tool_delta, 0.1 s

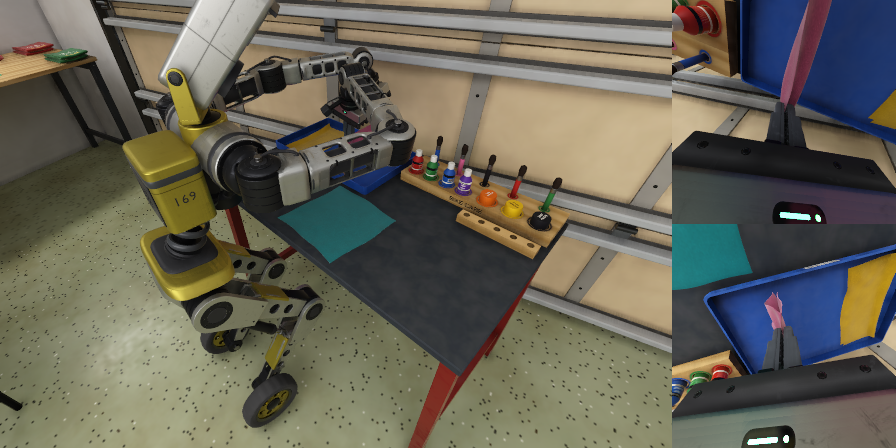R 26 496 986, -5 97 24, -72 -20 66, 2. L 142 498 1122, 33 94 3, -72 23 66, 2. Base. Camera 648, -2 66 75, 100 3 0

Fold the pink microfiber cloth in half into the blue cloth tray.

R498501508500500503502 L498498507500500503502 B500500500
